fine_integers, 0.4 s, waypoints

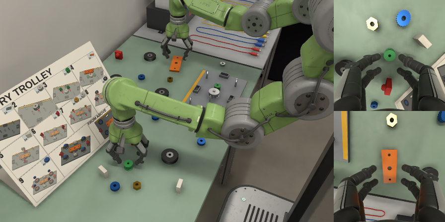R 586 -247 53, 0 0 -100, 96 28 0, 55, tips 18 -36 147, 18 36 146, -18 36 146, -18 -36 146. L 496 291 32, 0 0 -100, 94 35 0, 39, tips 18 27 147, 18 -27 146, -18 -27 147, -18 26 147. Base. Camera 139 765 785, 31 -65 -69, -90 -44 0
58620,-24709,5277,-18826,-25128,-9,5547,1823,-3590,14652,1842,3556,14611,-1842,3580,14635,-1842,-3586,14635,49635,29053,3159,-17905,-25761,31,3852,1842,2722,14672,1842,-2730,14646,-1842,-2671,14664,-1842,2649,14660,0,0,0

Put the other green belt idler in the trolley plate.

58718,-24685,5232,-18822,-25122,-15,5542,1822,-3611,14656,1842,3586,14615,-1842,3611,14639,-1842,-3618,14639,49635,29053,1359,-18036,-25718,16,842,1842,1288,14674,1842,-1316,14649,-1842,-1217,14668,-1842,1294,14664,-55,-6,0
